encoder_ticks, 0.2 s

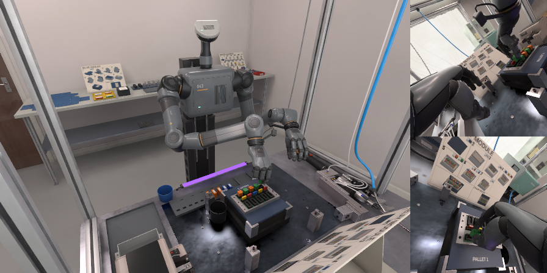R joints 46 18 -51 95 11 -99 76, 601 0 146, -1 -1 -100, 96 -29 0, 2, tips 16 33 123, 24 58 124, 6 45 64, -14 42 56. L joints -4 13 -2 130 29 -60 -11, 549 205 163, 42 -20 -88, -81 35 -47, 55, tips 17 -11 124, 27 -82 125, 6 -83 125, -16 -84 121. Torso joints 673. Base. Camera 1126 -445 692, -82 33 -47, 38 92 -3
2570,2247,1473,3134,2176,921,2909,2,16,33,123,24,58,124,6,45,64,-14,42,56,1997,2200,2020,3528,2381,1361,1922,55,17,-11,124,27,-82,125,6,-83,125,-16,-84,121,673,0,0,2048

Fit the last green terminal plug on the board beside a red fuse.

2561,2248,1466,3131,2168,935,2914,0,21,50,118,23,41,117,6,44,64,-13,42,56,1997,2200,2021,3528,2383,1361,1921,55,17,-11,124,27,-83,125,6,-83,125,-16,-84,121,673,0,0,2048
